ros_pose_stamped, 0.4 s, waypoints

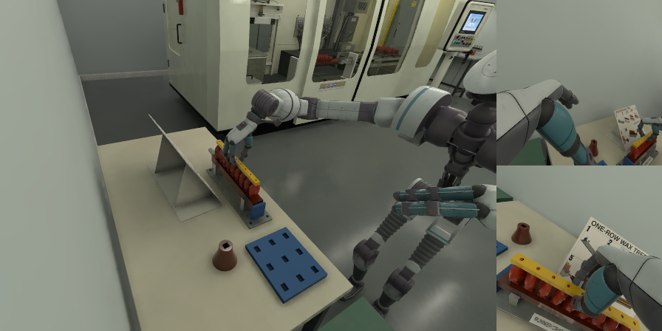R 718 -522 180, 2 1 -100, 100 -7 2, 18, tips 21 36 153, 34 75 155, 8 76 155. L 710 103 455, 7 -76 -65, -89 25 -38, 119, tips 21 14 152, 30 -130 154, 6 -130 154. Base. Camera 1212 187 769, -50 -64 -58, -82 56 9
right_pose: {position: {x: 0.7184, y: -0.5222, z: 0.1799}, orientation: {x: 0.731, y: 0.683, z: 0.013, w: 0.004}}
right_gripper: {position: 0.0184}
right_thumb: {thumb_x: 0.0208, thumb_y: 0.0365, thumb_z: 0.1530}
right_index: {index_x: 0.0336, index_y: 0.0749, index_z: 0.1552}
right_middle: {middle_x: 0.0077, middle_y: 0.0755, middle_z: 0.1545}
left_pose: {position: {x: 0.7104, y: 0.1027, z: 0.4549}, orientation: {x: 0.488, y: -0.766, z: 0.372, w: 0.190}}
left_gripper: {position: 0.1190}
left_thumb: {thumb_x: 0.0214, thumb_y: 0.0135, thumb_z: 0.1519}
left_index: {index_x: 0.0299, index_y: -0.1296, index_z: 0.1536}
left_middle: {middle_x: 0.0058, middle_y: -0.1301, middle_z: 0.1545}
base: {forward: 0.0000, left: 0.0000, turn_left: 0.000}

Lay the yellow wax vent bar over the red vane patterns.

right_pose: {position: {x: 0.7184, y: -0.5222, z: 0.2079}, orientation: {x: 0.727, y: 0.686, z: 0.010, w: 0.003}}
right_gripper: {position: 0.0378}
right_thumb: {thumb_x: 0.0218, thumb_y: 0.0300, thumb_z: 0.1529}
right_index: {index_x: 0.0336, index_y: 0.0849, index_z: 0.1545}
right_middle: {middle_x: 0.0088, middle_y: 0.0845, middle_z: 0.1543}
left_pose: {position: {x: 0.7109, y: 0.1021, z: 0.4544}, orientation: {x: 0.488, y: -0.766, z: 0.374, w: 0.188}}
base: {forward: -0.0001, left: 0.0005, turn_left: 0.000}
